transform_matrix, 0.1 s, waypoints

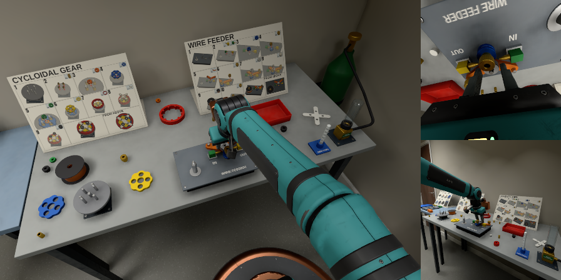R 535 58 74, 31 3 -95, -7 100 0, 39. Camera 16 186 734, 64 -10 -76, -22 -97 -6
matrix: -0.947 -0.072 0.312 0.535 -0.067 0.997 0.026 0.058 -0.313 0.004 -0.950 0.074; gripper: 0.039

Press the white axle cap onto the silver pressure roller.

matrix: -0.945 -0.072 0.320 0.525 -0.068 0.997 0.025 0.003 -0.321 0.002 -0.947 0.110
